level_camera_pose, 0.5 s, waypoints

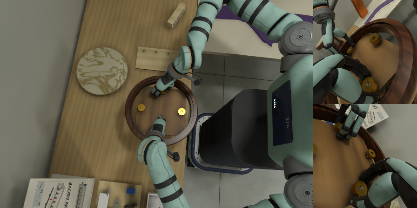R 40 856 275, 0 100 0, -88 0 -48, 35, tips 13 15 104, 20 63 106, 6 63 105. L 26 856 122, 0 100 0, -15 0 -99, 36, tips 14 -15 105, 21 -63 105, 5 -63 105. Base. Camera 1841, 2 97 25, 100 -2 0
R510714319500600500412500452035t500500500i500500500m500500500 L507714280500600500485500401036t500500500i500500500m500500500 B500500500

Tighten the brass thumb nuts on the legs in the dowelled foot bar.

R510714319500600499412499452019t500506500i500491500m500492500 L507714280500600500485500401024t499496500i499507500m500507500
